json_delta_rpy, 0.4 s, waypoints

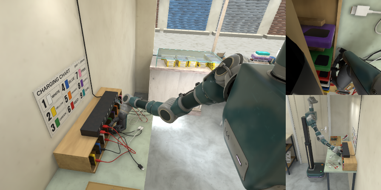R 548 -355 47, 53 84 -13, -20 -3 -98, 1, tips 15 36 105, 19 58 109, 7 45 62, -10 43 56, -22 42 51. Base. Camera 291 280 731, 9 -84 -54, -99 -12 3

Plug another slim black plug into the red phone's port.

{"arm": {"position": {"x": -4.6, "y": 1.4, "z": -0.6}, "rotation": {"roll": 0.0, "pitch": -0.4, "yaw": -0.1}, "thumb": {"thumb_x": 2.9, "thumb_y": -3.1, "thumb_z": 1.2}, "index": {"index_x": -1.4, "index_y": 2.9, "index_z": -0.9}, "middle": {"middle_x": 0.0, "middle_y": -0.4, "middle_z": 8.7}, "ring": {"ring_x": 0.0, "ring_y": -1.3, "ring_z": 6.4}, "little": {"little_x": -0.1, "little_y": -1.3, "little_z": 5.2}}, "base": {"forward": 0.4, "left": 0.0, "turn_left": 0.1}}
